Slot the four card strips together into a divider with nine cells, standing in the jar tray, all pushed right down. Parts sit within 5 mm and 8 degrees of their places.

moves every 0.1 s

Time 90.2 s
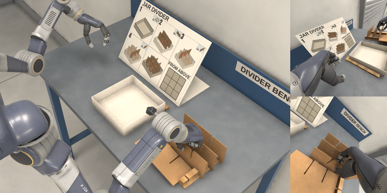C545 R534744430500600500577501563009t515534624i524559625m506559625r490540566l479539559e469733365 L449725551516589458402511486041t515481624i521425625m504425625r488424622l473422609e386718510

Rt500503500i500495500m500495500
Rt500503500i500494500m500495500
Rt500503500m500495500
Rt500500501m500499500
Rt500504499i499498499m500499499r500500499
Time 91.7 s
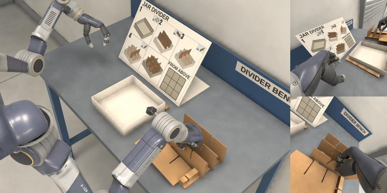C545 R534744430500600500577500563000t515538625i524552626m506552625r490540559l479540553e469733365 L449725551516589458402511486041t515481624i521425625m504425625r488424622l473422609e386718510

R499497499
R499495499r500501499l500501499
R499493499
R499492499
R500491500
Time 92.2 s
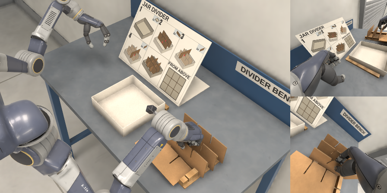C545 R534741430500600500577500564000t515538625i524552626m506552625r490541558l478541552e470732365 L449725551516589458402511486041t515481624i521425625m504425625r488424622l473422609e386718510

R500490500
R499490499
R498492499
R498494499
R499496500
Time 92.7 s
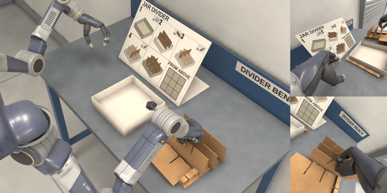C545 R534737430499600500577501563000t515538625i524551626m506552625r490541558l478541552e473730365 L449725551516589458402511486041t515481624i521425625m504425625r488424622l473422609e386718510

hold
hold
R499499499
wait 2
R499496500e504496497
R499493500
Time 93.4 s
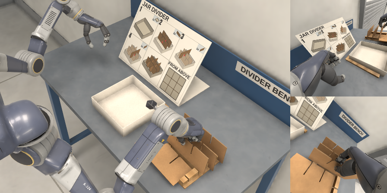C545 R534736430500600500577500564000t515538625i524551626m506552625r490541558l478541552e474729364 L449725551516589458402511486041t515481624i521425625m504425625r488424622l473422609e386718510

R499490499
R499488499t500509497r500501499
R499486499
R499485500
R499485500
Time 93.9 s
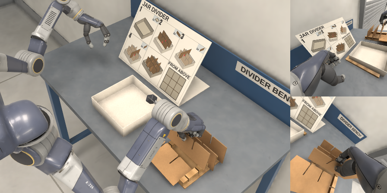C545 R534729430500600500577500563000t515538624i524552626m506552626r490542557l478541552e477726364 L449725551516589458402511486041t515481624i521425625m504425625r488424622l473422609e386718510

R499486500
R500489500
R500492500
R500495499
R499498499
